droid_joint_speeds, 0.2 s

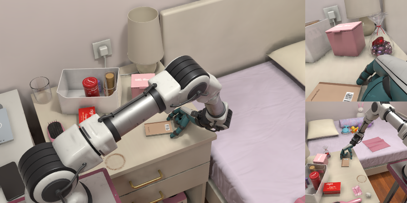R joints 83 71 11 83 53 59 -88, 574 -582 692, 20 68 -71, 96 -28 0, 52, tips 17 1 125, 16 92 125, 6 44 74, -10 40 66. Camera -387 -129 1823, 68 -27 -68, -40 -91 -4

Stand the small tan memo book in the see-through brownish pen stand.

[0.00, 0.00, 0.00, 0.00, 0.00, 0.00, 0.00, 0.48, -0.006, 0.009, 0.002, -0.004, -0.011, 0.000, 0.000, 0.000, 0.000, 0.000, 0.000, 0.000]
